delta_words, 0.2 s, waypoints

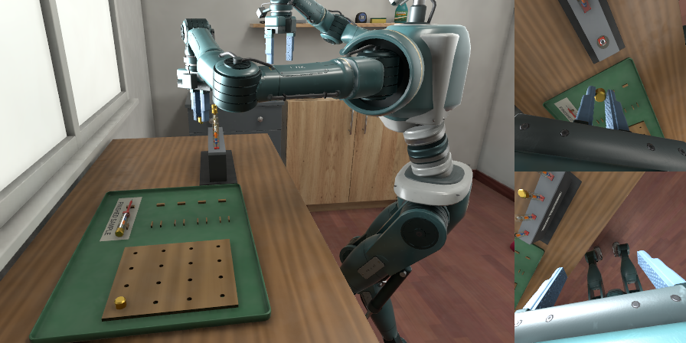R 71 111 1210, 0 100 0, 55 0 84, 110. L -149 235 970, 0 100 -1, 83 0 -56, 17. Base. Camera 442, 0 38 93, 100 0 0

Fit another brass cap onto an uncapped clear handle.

R right 0 L right 8 up 3 away 54 ccw 9 close 8
